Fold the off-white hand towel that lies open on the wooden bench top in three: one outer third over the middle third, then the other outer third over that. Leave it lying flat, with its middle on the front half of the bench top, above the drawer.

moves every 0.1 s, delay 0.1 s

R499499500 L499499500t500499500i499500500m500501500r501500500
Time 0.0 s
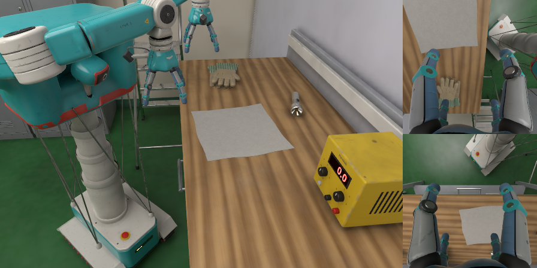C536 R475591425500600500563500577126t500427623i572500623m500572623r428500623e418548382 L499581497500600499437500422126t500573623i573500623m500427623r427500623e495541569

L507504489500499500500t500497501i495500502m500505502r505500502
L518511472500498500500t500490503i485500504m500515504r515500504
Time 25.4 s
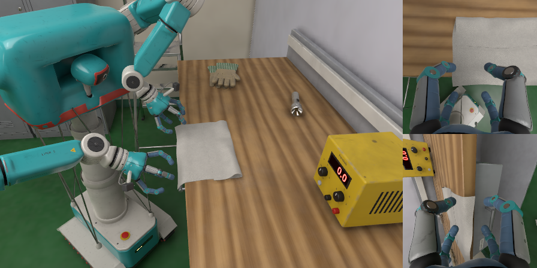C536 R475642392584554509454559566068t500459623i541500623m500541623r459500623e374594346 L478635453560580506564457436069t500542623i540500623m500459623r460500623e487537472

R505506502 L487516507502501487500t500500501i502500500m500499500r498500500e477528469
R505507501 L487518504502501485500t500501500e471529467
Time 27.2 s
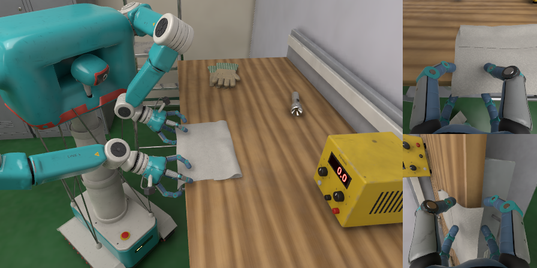C536 R487648394583554509454559566068t500459623i541500623m500541623r459500623e385597352 L481648456584554509546441434068t500541623i541500623m500460623r459500623e479560458

R499498500t500502500i497500500m500497500r503500500 Lt500499500i499500500m500501500r502500500
R499497500t500506499i491500499m500491499r509500499 L499498500t500495499i494500499m500506499r506500499
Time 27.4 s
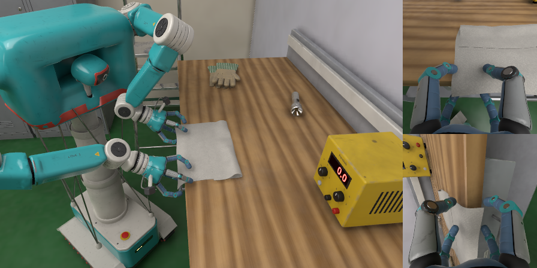C536 R487648394583554509454559566066t500460623i540500623m500540623r460500623e385597352 L481647456584554509546441434060t500538622i536500622m500464622r465500622e479560458

R499497501t500505500i495500500m500495500r505500500 L499497500t500498501i499500501m500501501r501500501
R498497501t500502500r502500500 L499496500t500498500i496500500m500504500r504500500
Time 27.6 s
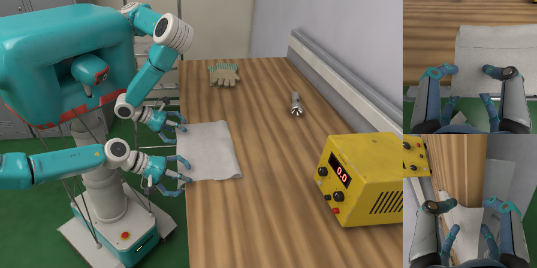C536 R487648394583554509454559566057t500464623i535500623m500535623r465500622e385597352 L481647456584554509546441434057t500536622i535500622m500466622r466500622e479560458

R498496500t500505499i493500499m500493499r507500499 Lt500494500i491500499m500509499r509500499
R498496500t500502500i499500500m500498500r501500500 L498497501t500496500i497500500m500503500r503500500
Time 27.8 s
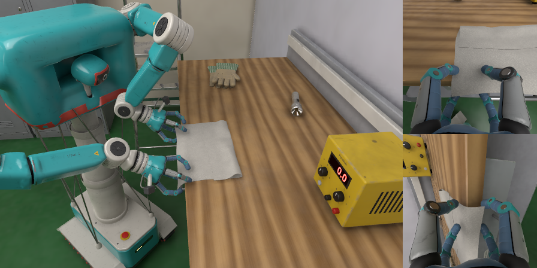C536 R487647394583554509454559566057t500464623i535500623m500535623r465500623e385597352 L481647456584554509546441434055t500536623i533500623m500467623r467500623e479560458

R499496500t500504499i495500499m500495499r505500499 L498496501t500496501i496500501m500504501r504500501
R499496500t500502501i498500501m500498501r501500501 L499496500t500496501i498500501m500502501
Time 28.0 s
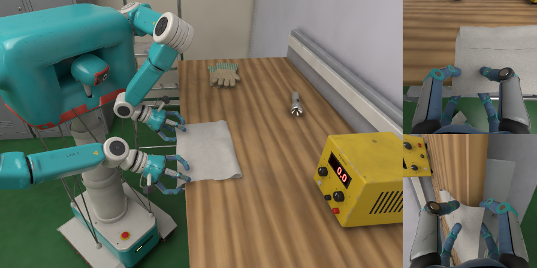C536 R487647394583554509454559566051t500467622i532500622m500531623r468500622e384597352 L480646456584554509546441434048t500532623i530500623m500470623r471500623e479560458

R498496500t500509501i496500501m500496501r503500501 L499496500t500496500i496500500m500504500r504500500
Rt500503501i496500501m500496501r503500501 Lt500494500i495500500m500505500r505500500
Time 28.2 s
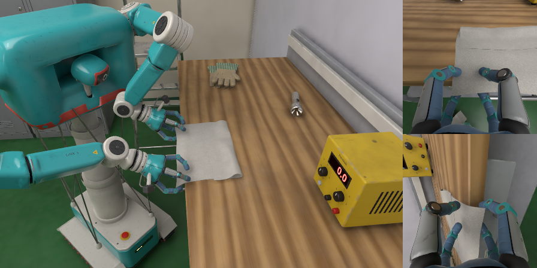C536 R486646394583554509454559566046t500470623i530500623m500530623r469500623e384596351 L480646456584554509546441434043t500529623i528500623m500472623r472500623e479559458

R498497501t500505500i495500500m500495500r510500500 L498497501t500495500i495500500m500505500r505500500
R498497501t500506500i494500500m500494500r505500500 L498496501t500495500i495500500m500505500r505500500
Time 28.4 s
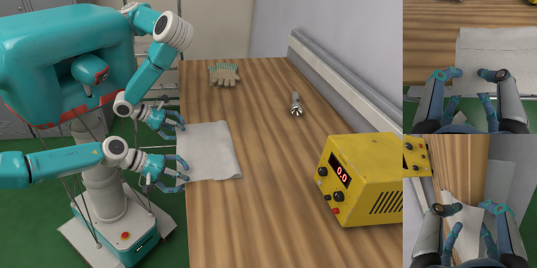C536 R486646394583554509454559566040t500473623i527500623m500527624r473500623e384596351 L480645456584554509546441434036t500525623i525500623m500475623r475500623e479559458

R498496500i494500500m500494500r510500500 Lt500495500i495500500m500505500r505500500
Rt500505500i495500500m500494500r505500500 L498497500t500495500i495500500m500505500r505500500
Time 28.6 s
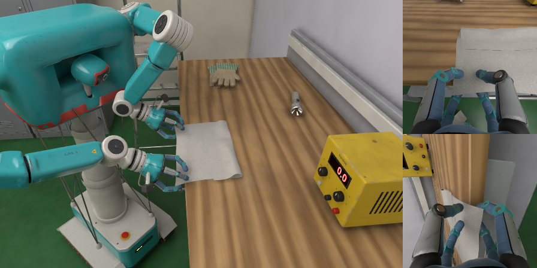C536 R486645394584554509454559566032t500478623i524500623m500524624r477500623e384596351 L480645456584554509546441434031t500522623i522500623m500478623r478500623e479558458

R498497501t500506500i494500500m500494500r508500500 Lt500495500i495500500m500505500r505500500
R497497501t500506500i494500500m500494500 L498497500t500495500i495500500m500505500r505500500
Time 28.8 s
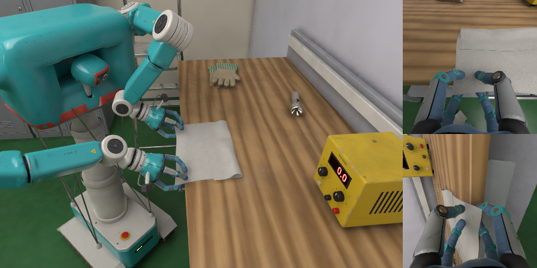C536 R486645394583554509454559566026t500481623i521500623m500520624r481500623e384595351 L480644456584554509546441434025t500519623i519500623m500481623r481500623e478558458

R497497500t500506500i489500500m500494500r505500500 L498497500t500495500i495500500m500505500r505500500
R498497500t500506500i494500500m500494500r506500500 L498497500t500495500i495500500m500505500r505500500
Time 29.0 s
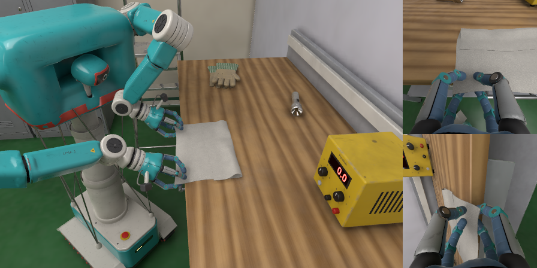C536 R485644394584554509454559566019t500485623i516500624m500517624r484500623e383595350 L479644456584554509546441434019t500516623i517500623m500484623r484500623e478558458

R498497500t500506500i494500500m500494500r505500500 L498497501t500495500i495500500m500505500r505500500
R498496500t500506499i493500499m500493499r506500499 L499497501t500495500i495500500m500505500r506500500
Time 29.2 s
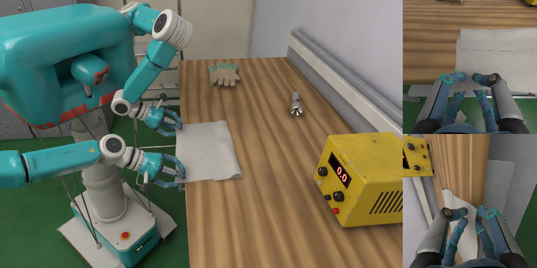C536 R485644394583554509454559566012t500488624i513500624m500514624r487500624e383595350 L479644456584554509546441434013t500513623i514500623m500486623r486500623e478558458

Rt500506499m500493499r506500499 L499496500t500495500i494500500m500506500r506500500
R499496501t500505500i494500500m500494500r505500500 L499496500t500495500i494500500m500506500r506500500
